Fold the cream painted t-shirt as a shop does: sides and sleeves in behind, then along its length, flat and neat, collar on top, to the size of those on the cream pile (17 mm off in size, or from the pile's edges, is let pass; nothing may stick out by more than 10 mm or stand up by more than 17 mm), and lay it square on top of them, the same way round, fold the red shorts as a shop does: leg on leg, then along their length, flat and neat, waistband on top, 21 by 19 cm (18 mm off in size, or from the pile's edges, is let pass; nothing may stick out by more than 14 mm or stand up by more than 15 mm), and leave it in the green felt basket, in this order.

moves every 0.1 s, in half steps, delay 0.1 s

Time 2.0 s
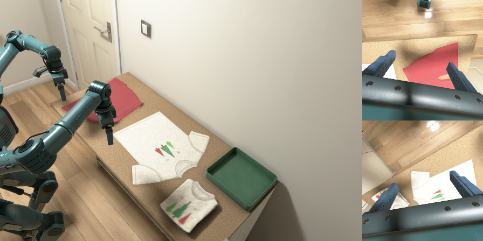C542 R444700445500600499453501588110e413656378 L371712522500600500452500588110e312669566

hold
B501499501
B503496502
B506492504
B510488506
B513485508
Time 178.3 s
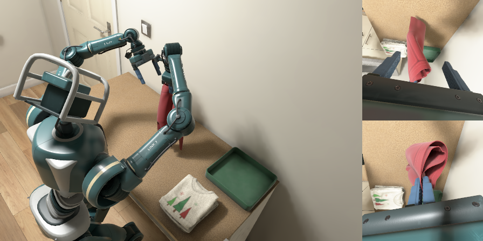C542 R508681499505599513535486593004e517655423 L483684525546582465570491571090e390667534

R497500497500474500500 L515500482497500501500
R496500498500476500500 L514500484499500502500
R495500498500478500500 L513498486499500502500
R495500496500480500500 L512498488497500501500
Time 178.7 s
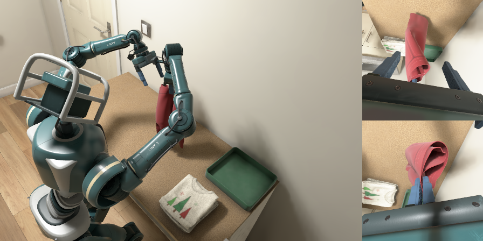C542 R507681498503599513519486597004e518656423 L486684522545582464570493571090e392666533

R497498497500484500500 L509498489497500501500
R498498499500490500500 L506500492499500502500
hold
R500500500
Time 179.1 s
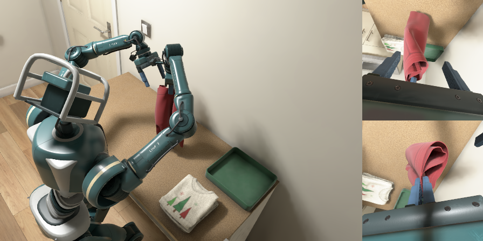C542 R506681497501599513507487599004e519657422 L488683520544582463570495571090e395666532

hold
hold
hold
hold
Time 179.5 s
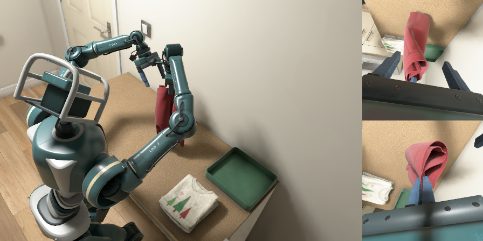C542 R506681498501599513507487599004e519657422 L488683520544582463570495571090e395665532

hold
hold
hold
hold
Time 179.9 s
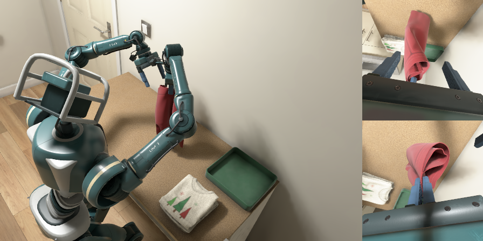C542 R506681497501599513507487599004e519657422 L488683520544582463570495571090e395665532

hold
hold
hold
hold
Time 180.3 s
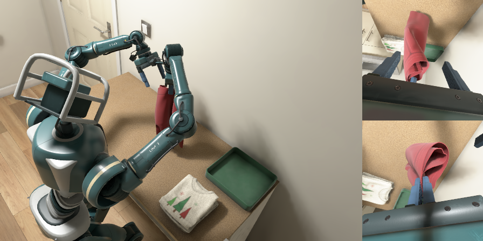C542 R506681497501599513507487599004e519657422 L488683520544582463570495571090e395665532

hold
hold
hold
hold
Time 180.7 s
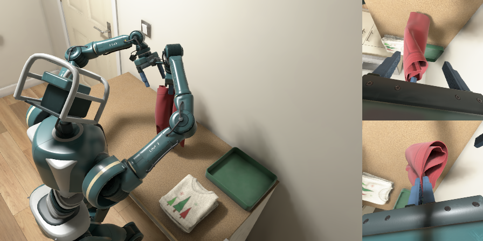C542 R506681497501599513507487599004e519657422 L488683520544582463570495571090e395665532

hold
hold
hold
hold
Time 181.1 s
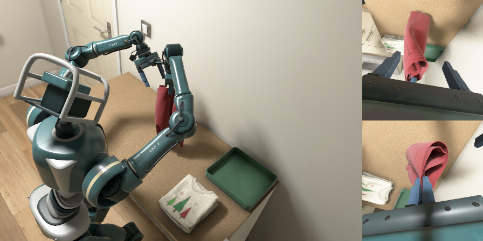C542 R506681497501599513507487599004e519657422 L488683520544582463570495571090e395665532

hold
hold
hold
hold
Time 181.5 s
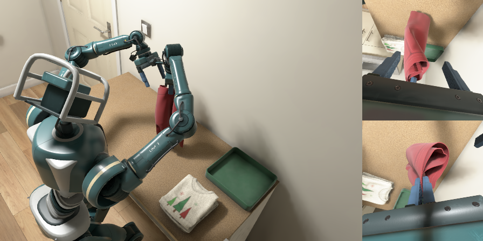C542 R506681497501599513507487599004e519657422 L488683520544582463570495571090e395665532

hold
hold
hold
R497498497502506501500 L500500500497500501500
R494500493503514503500 L500498500495500502500
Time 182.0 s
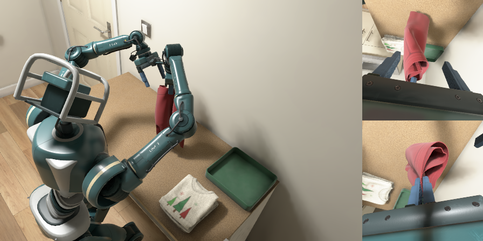C542 R506681497501599514508486599004e519657422 L488683520544582463570495571090e395665532

R493500492503518503500 L501498498493500501500
R491500491502520505500 L502498496491500500500
R491498491502522505500 L500498496490500502500
R493498490502522505500 L500498496490500502500
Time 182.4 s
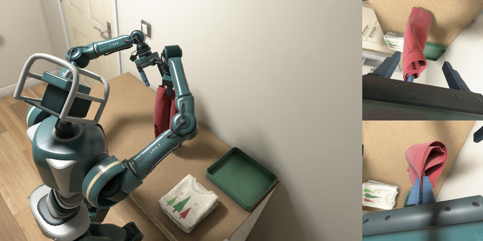C542 R505681496500599515522485596004e520657420 L488683519543580458570500572090e396666533

R493498492502524505500 L502500495490500502500
R494500495504526506500 L503500493488500501500
R495500496505526504500 L503498493488500501500
R497500497503524503500 L505498494490500502500
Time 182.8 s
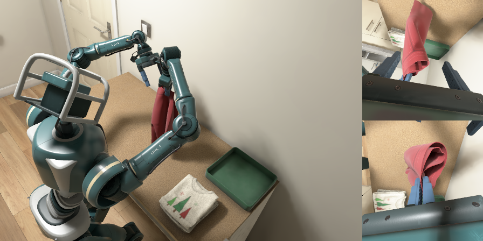C542 R503681494499598518540484590004e521656418 L489683518542577452570507571090e397668533

R498498499501516503500 L506502492490500502500
R500498500501508503500 L507506490490498502500
L510508487492498503500
L514510484494500504500
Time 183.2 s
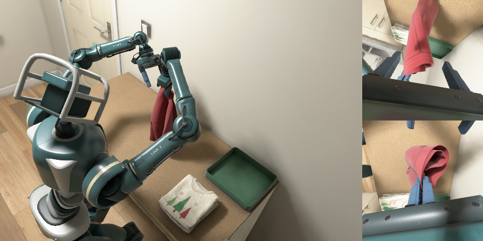C542 R503681494499598519550484585004e522656417 L490683516541574446569513571090e398669533

R500500500 L514512484495500502500
L512512488495500502500
L505506494
hold
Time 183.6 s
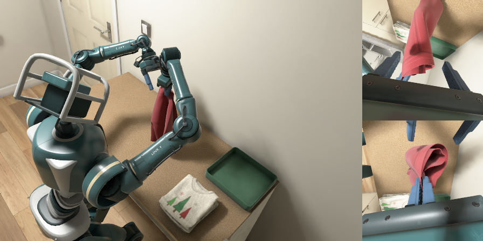C542 R503681494499598519550484585004e522656417 L493686513540572444569517570090e401670533

hold
L500500500
hold
hold
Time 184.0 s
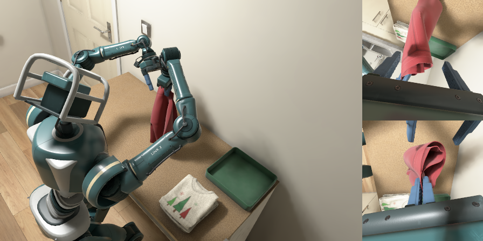C542 R503681494499598519550484585004e522656417 L493686513540572444569517570090e401670533

hold
hold
hold
hold
